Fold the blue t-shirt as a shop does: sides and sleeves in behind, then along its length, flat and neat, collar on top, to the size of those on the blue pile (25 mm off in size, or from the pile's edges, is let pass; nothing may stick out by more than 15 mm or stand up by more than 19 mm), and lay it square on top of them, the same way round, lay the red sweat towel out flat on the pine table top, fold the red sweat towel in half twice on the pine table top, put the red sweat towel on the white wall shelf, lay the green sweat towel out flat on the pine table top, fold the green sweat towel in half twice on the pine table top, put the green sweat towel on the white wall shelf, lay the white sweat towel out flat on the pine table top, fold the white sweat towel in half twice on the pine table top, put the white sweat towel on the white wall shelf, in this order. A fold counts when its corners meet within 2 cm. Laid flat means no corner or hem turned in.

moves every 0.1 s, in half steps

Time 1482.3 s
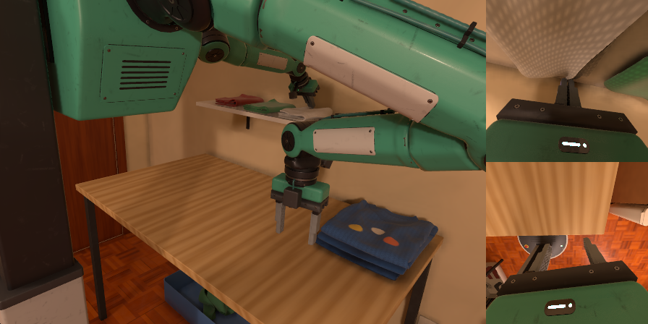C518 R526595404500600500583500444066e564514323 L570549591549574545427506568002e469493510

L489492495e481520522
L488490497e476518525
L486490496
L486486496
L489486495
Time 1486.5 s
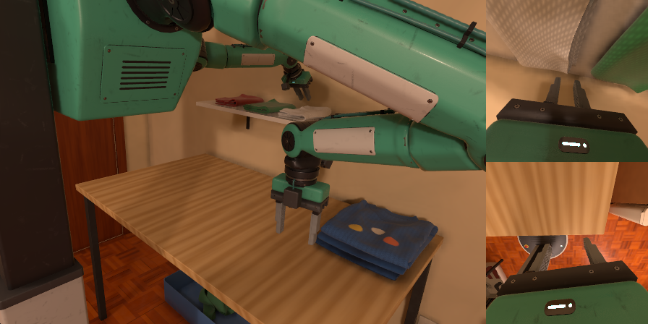C518 R526595404500600500583500444066e564514323 L562541593549574545427507568026e451502526

L489474495
hold
hold
hold
hold
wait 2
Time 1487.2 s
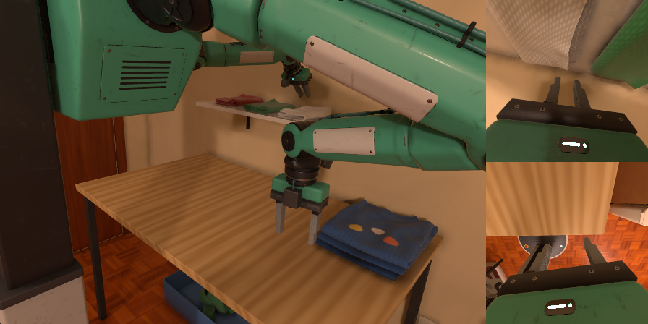C518 R526595404500600500583500444066e564514323 L562539592549575545427507568026e450501528

L496498500
L497498501
hold
hold
hold
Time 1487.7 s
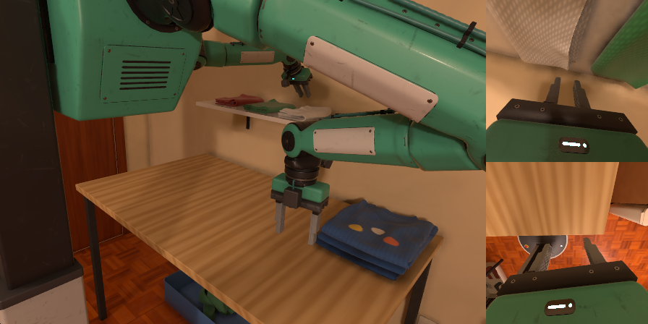C518 R526595404500600500583500444066e564514323 L562539593549575545427507568026e450501527

L493502501503500499492
L492506503
L489512506504500500492
L488514508506500501500
L488516508506502501496
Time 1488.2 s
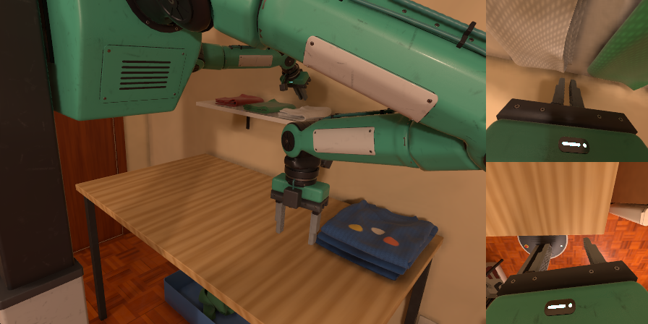C518 R526595404500600500583500444066e564514323 L561542594549573548427504568003e449503528

L491514507507502499500
L491514505507500499497
L492512503506500501500
L493512501504500500500
L494512499504500500500
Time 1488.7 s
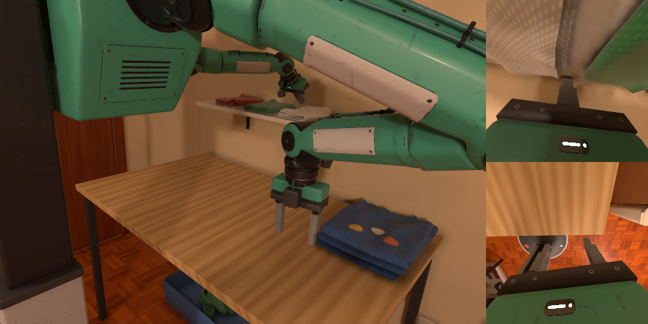C518 R526595404500600500583500444066e564514323 L560546596549570552428500569000e447506528

L496510500
L496508500
L496508498
L497508497
L497504497
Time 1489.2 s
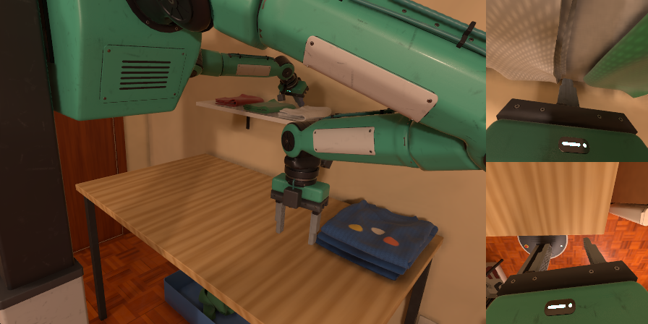C518 R526595404500600500583500444066e564514323 L560549596549570552428500569000e448507527

L496502498
hold
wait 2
L495498498
L495500498
L496502498
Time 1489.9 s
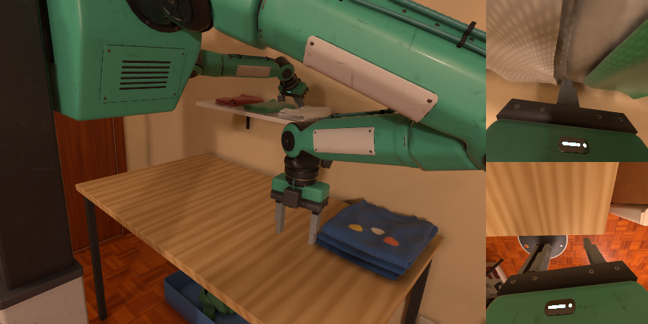C518 R526595404500600500583500444066e564514323 L560550596549570552428500569000e448507527

L496504498
L497504497
L497504497
hold
L495502498
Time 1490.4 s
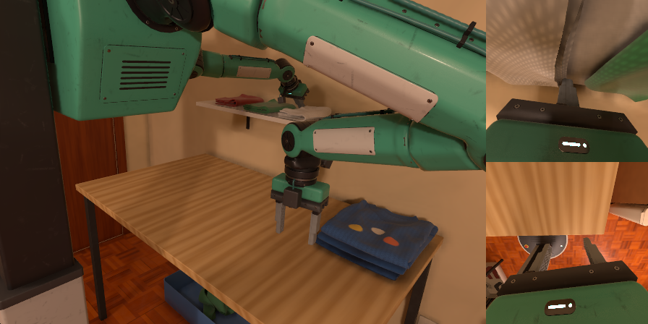C518 R526595404500600500583500444066e564514323 L560551595549570552428500569000e448508526

hold
hold
hold
L497496501
hold
L499498502
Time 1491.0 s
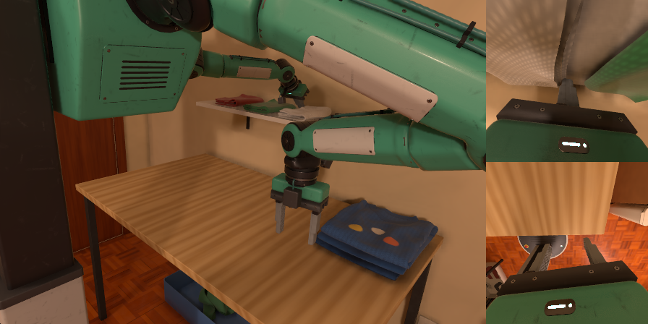C518 R526595404500600500583500444066e564514323 L561552596549570552428500569000e449508526

L501498503
L503496503
L501496503
L500496504
L500496504
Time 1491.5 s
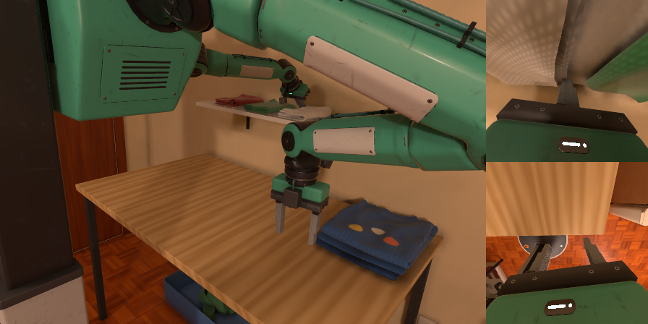C518 R526595404500600500583500444066e564514323 L562552597549570552428500569000e452506524

L499498502
L499498502
hold
L497496501
hold
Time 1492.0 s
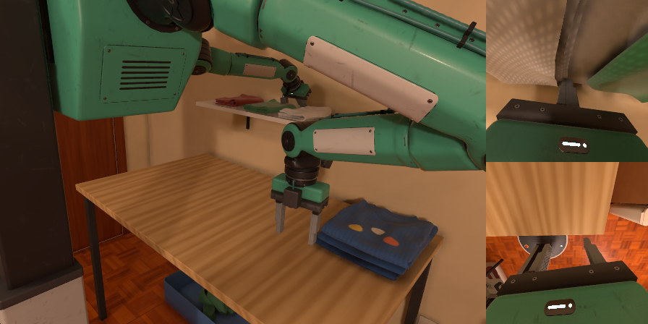C518 R526595404500600500583500444066e564514323 L563552598549570552428500569000e456504522

hold
hold
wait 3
L493496495
hold
hold
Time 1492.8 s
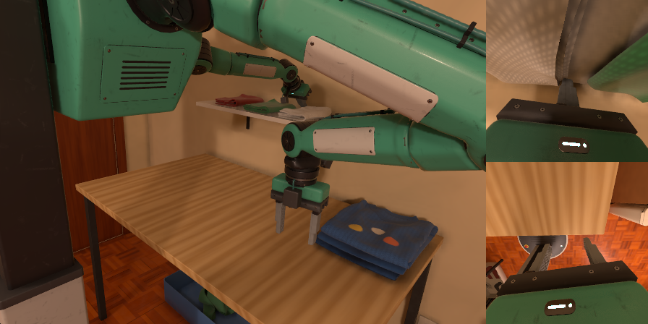C518 R526595404500600500583500444066e564514323 L563552598549570552428500569000e456504522

hold
L493496497
L493494497
L492490499
L492484499
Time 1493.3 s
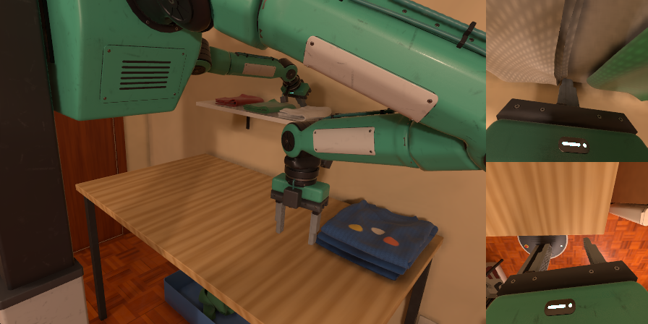C518 R526595404500600500583500444066e564514323 L563551598549570552428500569000e455504522

L491478500
L487472501
L486466498
L484460493
L480448485
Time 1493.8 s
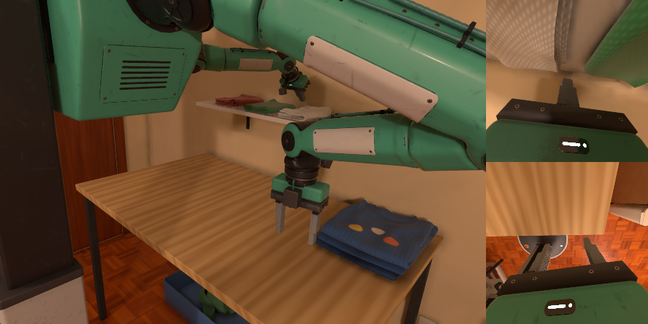C518 R526595405500600500583500444066e564514323 L561542598549570552428500569000e450503527

L477442477
L475446472498498495500
L473454466497494492500
L468464462497490488500e455510524
L469468456495488482500
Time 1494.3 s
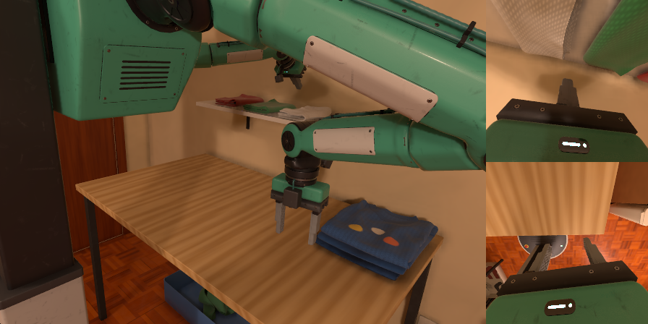C518 R526595404500600500583500444066e564514323 L554529589552567554424506565000e437505535

L465474450494486480500
L463474445494484478500
L460480437496484479500
L461484435495486481500
L466490442496488485500
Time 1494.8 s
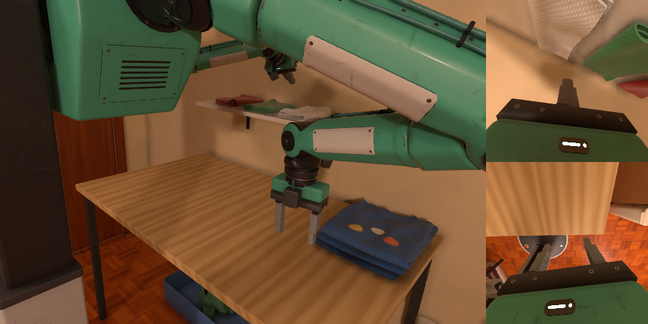C518 R526595404500600500583500444066e564514323 L544524573556559558419524553000e423513538

L473496456496492489500
L486500477498496495500
L494498493499498497500
hold
hold
hold
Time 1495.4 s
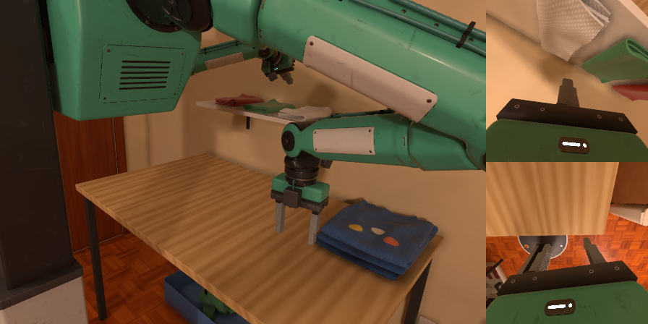C518 R526595405500600500583500444066e564514323 L542523569556558559418528551000e420516538

hold
L498500499
L500500500
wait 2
L497498501
hold
L494500499497500497530
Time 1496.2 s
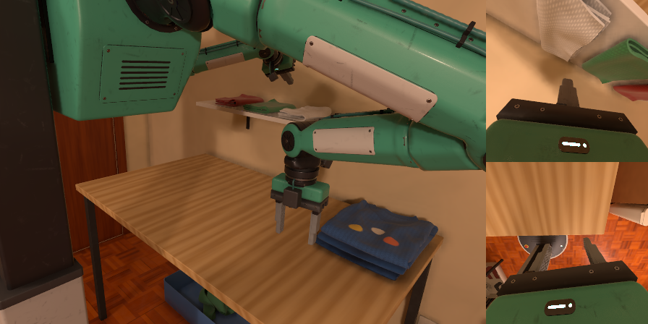C518 R526595404500600500583500444066e564514323 L542524569556558559418528551000e421516538

L487502499492500492500
L479506498486500487500
L473508497479500482500
L469510497475500478500
L469510497474500475500
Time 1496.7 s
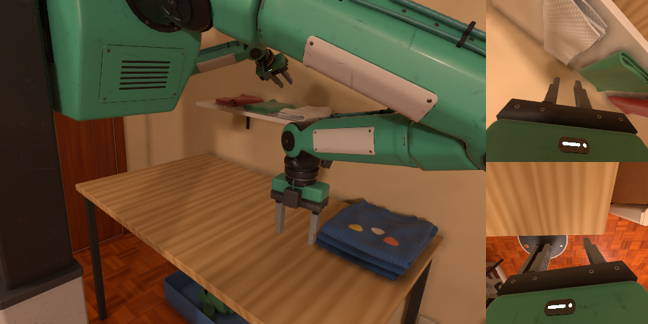C518 R526595404500600500583500444066e564514323 L537526568564558550423546545030e412521538

L468512499474500475500
L469510497475500478500
L469510497475500478500
L469508497475500478500
L469510495475500478500
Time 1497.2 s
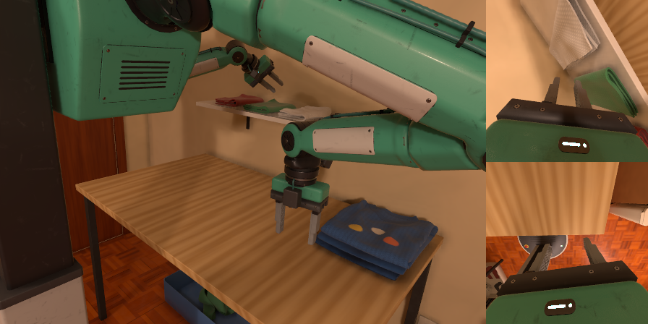C518 R526595405500600500583500444066e564514323 L529529568576554536436571530030e399528537

L469510495474500475500
L470510498474500475500
L469508497475500478500
L473506497478500480500
L479506498483500484500
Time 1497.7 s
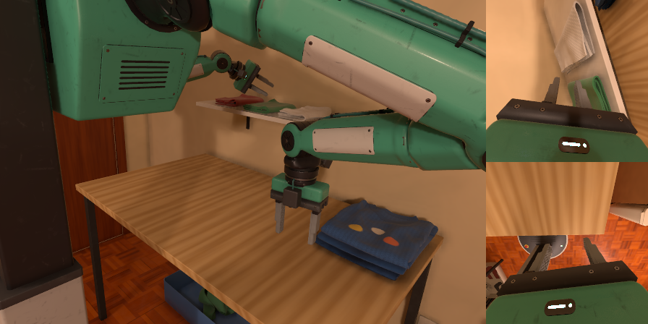C518 R526595405500600500583500444066e564514323 L522532567587543525453588511030e386533534

L486502498489500491500e486512492
L492500499
hold
hold
hold
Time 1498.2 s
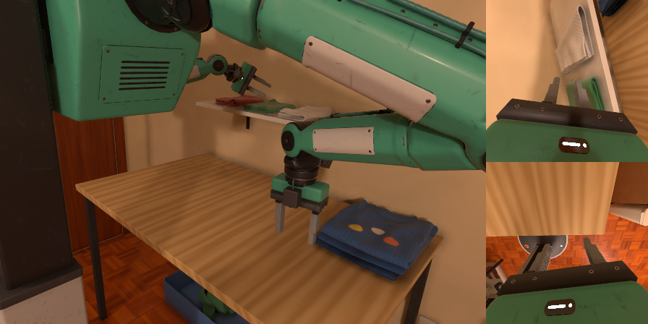C518 R526595405500600500583500444066e564514323 L520533567588541523457590507030e384535533

L505496502507502505492
L516496507513504510500
L529498515521504516492
L536498518527504523500
L537496520528506525494
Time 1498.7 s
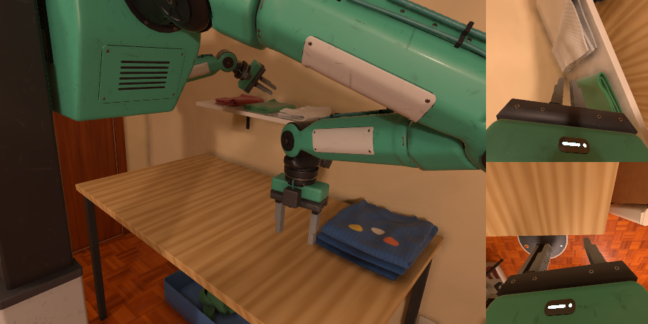C518 R526595405500600500583500444066e564514323 L527532571583549527445580524006e392531536

L536496522529506524500
L535498524529506524497
L535498524531506524500
L535496524531506524500
L533498525529504524500
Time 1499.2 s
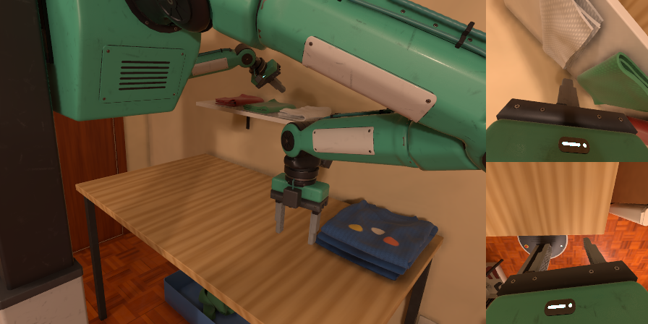C518 R526595405500600500583500444066e564514323 L538532578572557538431556547000e407522539

L534498526529504524500
L534498526529506524500
L534500528525508524500
L535506530520508524500
L538512532516506522500
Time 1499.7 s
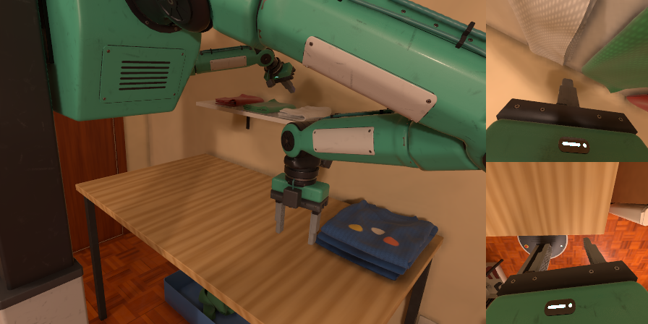C518 R526595405500600500583500444066e564514323 L549534586562563548425527561000e423513539

L538520532515506522500
L538526532512508523500
L535530530512508523500
L525530524513508521500
L515530515512508518500
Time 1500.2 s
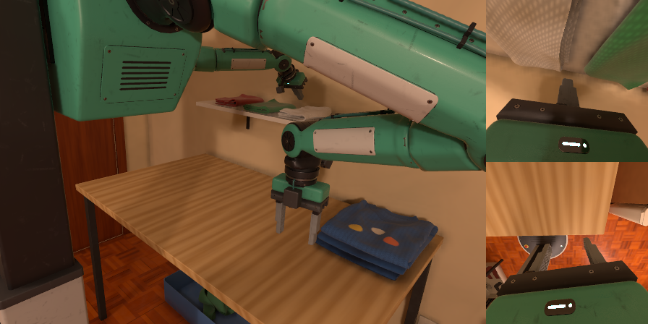C518 R526595404500600500583500444066e564514323 L559542594551569551427503568000e441505532

L507528509506504511500
L503526503
L501524503
L499524502
L498518499
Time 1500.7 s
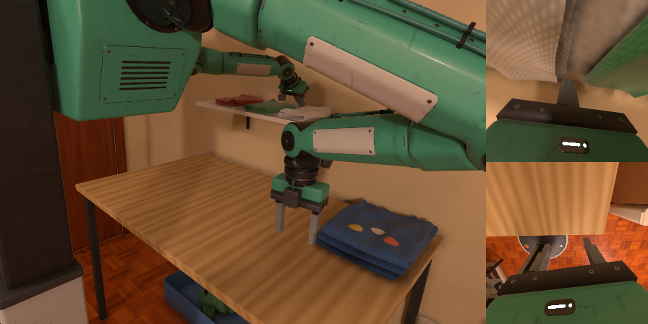C518 R526595404500600500583500444066e564514323 L560550596550570552428500569000e448505528

L497514497
L495510498
L494510499
L494506499
hold
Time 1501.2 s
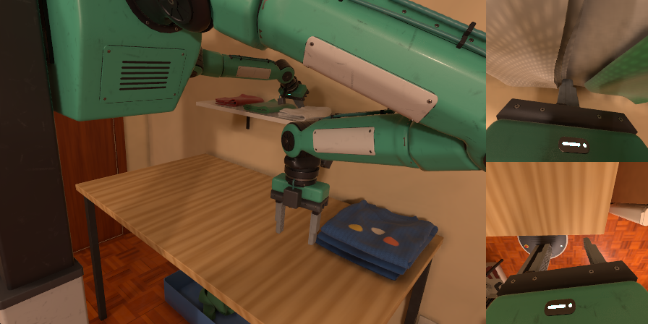C518 R526595404500600500583500444066e564514323 L561552595550570552428500569000e448507527

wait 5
L494498499
hold
hold
hold
L496498498
L497498501
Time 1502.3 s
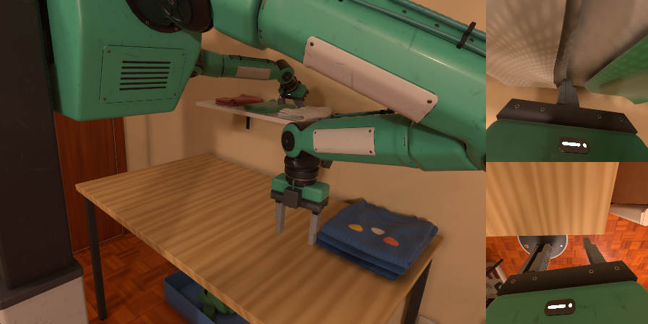C518 R526595404500600500583500444066e564514323 L560553595550570552428500569000e448507527

L499498502
L501498503
L500498504
L500498504
L499498502
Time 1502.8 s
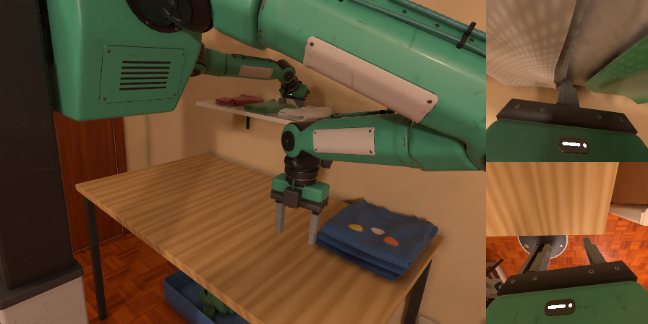C518 R526595404500600500583500444066e564514323 L562553597550570552428500569000e451506525

L497498501
L496498500
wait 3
L495496498
L494492499
L493490501
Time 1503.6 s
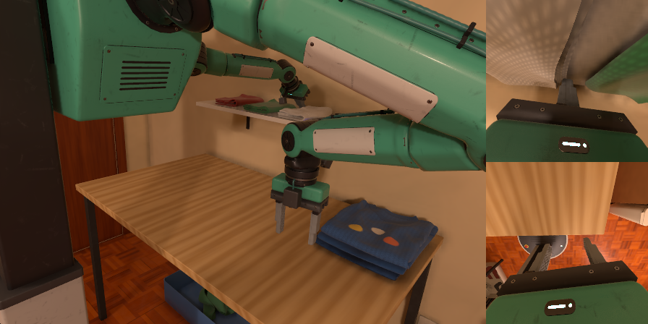C518 R526595404500600500583500444066e564514323 L562552597550570552428500569000e452505525

L493486501
L492482499
L490476498
L490472498
L490474498
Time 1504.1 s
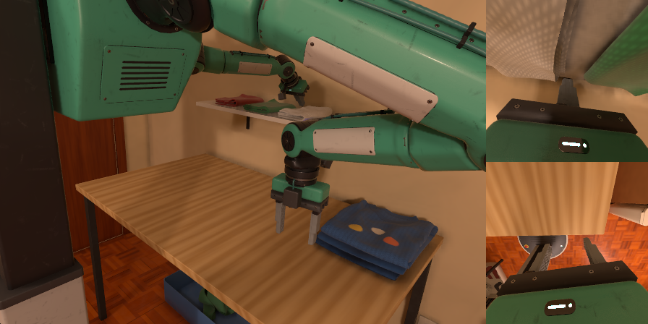C518 R526595404500600500583500444066e564514323 L561547597550570552428500569000e449504527

L490480498
hold
L496494498
hold
hold
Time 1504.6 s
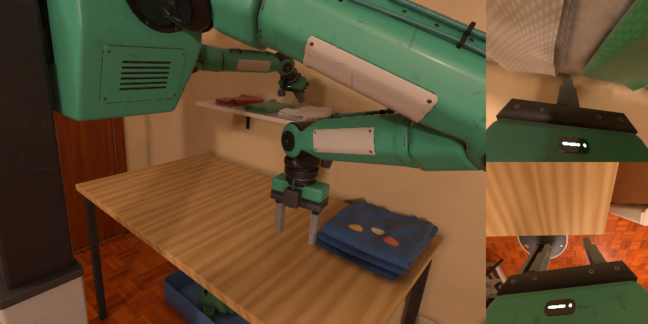C518 R526595404500600500583500444066e564514323 L560545597550570552428500569000e448504528

L496494485500500500540
L498488469499500502540
L499482456497500503540
L502480446496500505537
L503484443496500505500
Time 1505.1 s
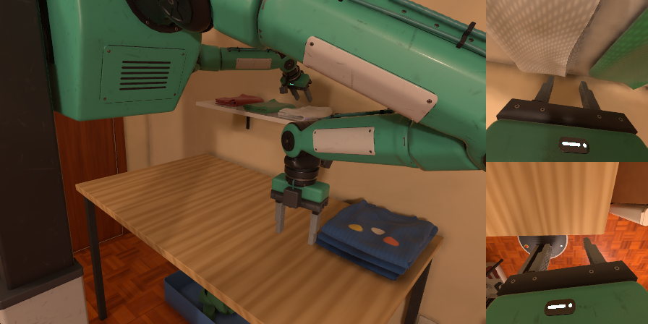C518 R526595404500600500583500444066e564514323 L561542589548572551428500569060e446504530

L503488447494500504500
L501492452494500504500
L499494456496500505500
L500496461496500505500
L500498465497500503500
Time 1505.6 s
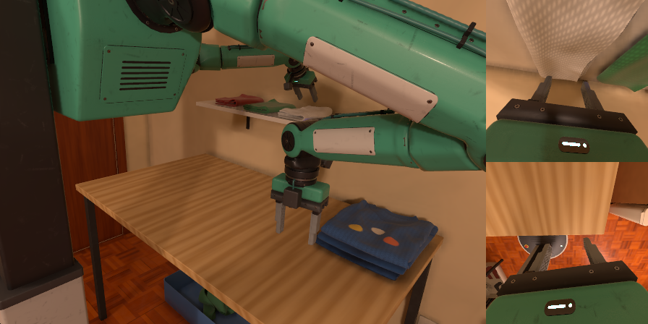C518 R526595404500600500583500444066e564514323 L562540576545576548428500569060e446505529

L500502470497500501500
L499506473
L498512480
L497518481
L497518486
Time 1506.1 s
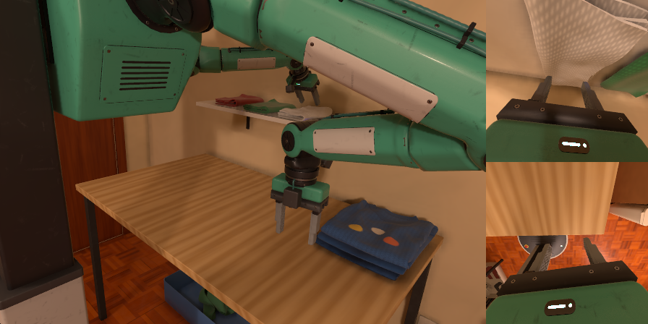C518 R526595404500600500583500444066e564514323 L563543569544576547428500569060e446507529

L497512492
L497504497
L496500498
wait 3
L496498500
hold
hold
L496500500
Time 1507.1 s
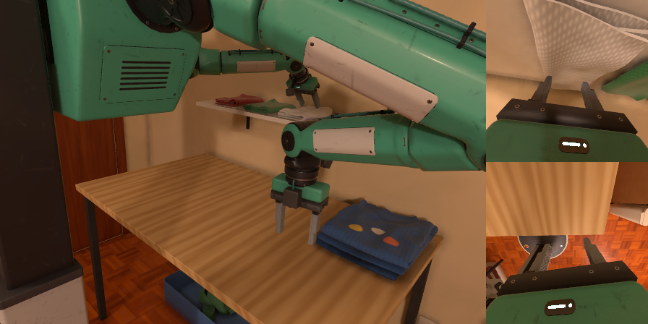C518 R526595404500600500583500444066e564514323 L563545568544576547428500569060e446508528

L495504502
L495506502
L495508502
L493510501
L493512501
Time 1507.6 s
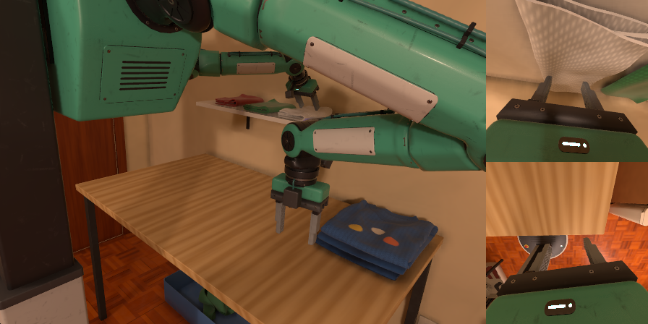C518 R526595404500600500583500444066e564514323 L563548569544576547428500569060e445509528

L493510501
L495510502
L495506502
L496504500
L496502500
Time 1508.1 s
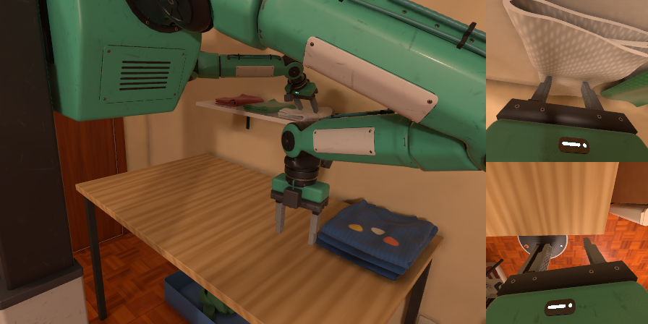C518 R526595404500600500583500444066e564514323 L562550569545576547428500569060e445511528

hold
hold
L492500499
L489500495
L487500490
L487500485
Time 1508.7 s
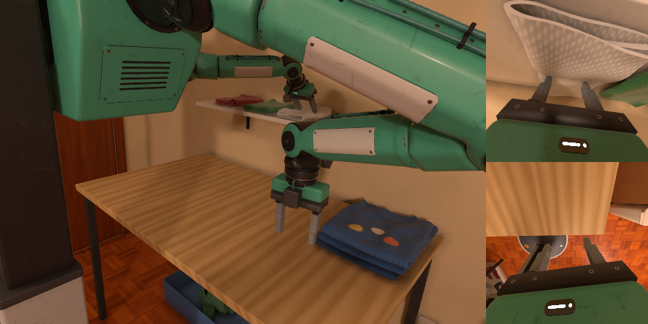C518 R526595404500600500583500444066e564514323 L561550568545576547428500569060e443511529

L486500483
L485500485
L485500485
L485500485
L485500485
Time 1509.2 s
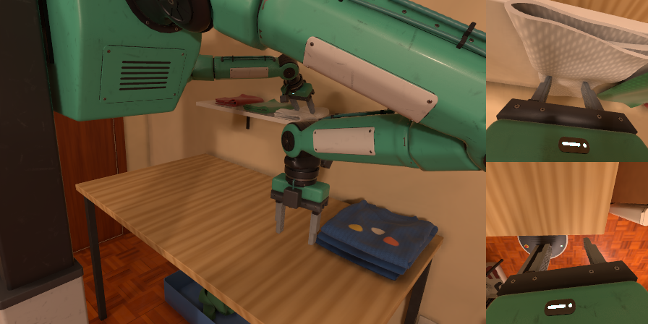C518 R526595404500600500583500444066e564514323 L558551564545576547428500569060e440513530

L485500485
L485500485
L485500485
L485500485
L485500485
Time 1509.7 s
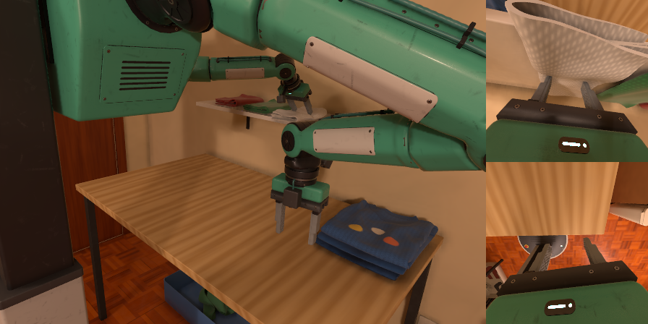C518 R526595404500600500583500444066e564514323 L555550561545576547428500569060e436515532

L488500488
L491500492
L493500495
hold
hold
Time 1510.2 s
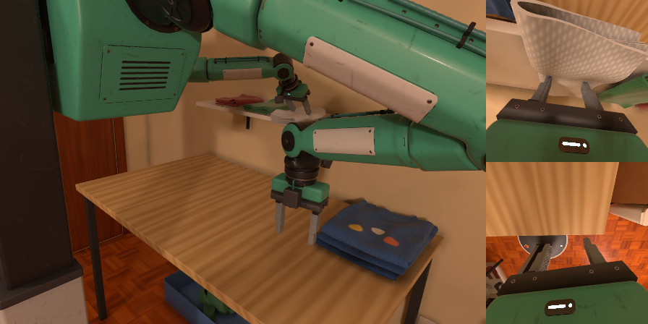C518 R526595404500600500583500444066e564514323 L553551559545576547428500569060e435515532

L492498494
L487498490
L489500491
hold
hold
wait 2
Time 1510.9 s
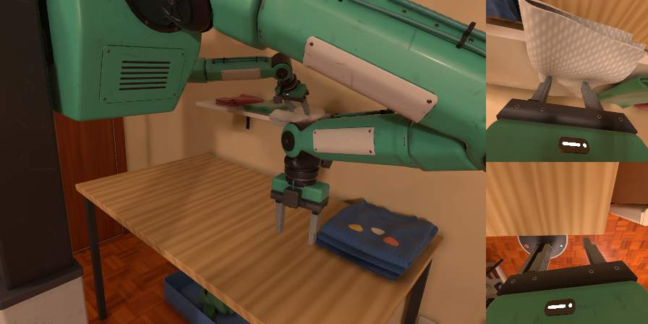C518 R526595404500600500583500444066e564514323 L552551557545576547428500569060e434516533

L498490499499500502495
L496480498
L496468498
L495462498499500497500
L491464496499496493500
